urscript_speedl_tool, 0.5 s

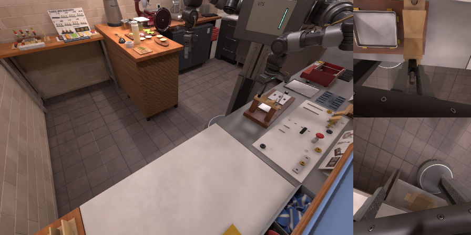R 78 394 1006, 0 100 0, 23 0 97, 110. L 518 525 746, 1 100 1, -88 1 -48, 17. Base. Camera 1580, 0 71 70, 100 0 0

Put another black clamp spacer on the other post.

speedl(in_tool([0.000, 0.000, 0.000, 0.00, 0.00, 0.00]), a=5) # right
rq_move(0) # right
speedl(in_tool([0.000, 0.000, -0.005, 0.00, 0.00, 0.00]), a=5) # left
rq_move(182) # left
set_base([0.000, 0.000, 0.000])
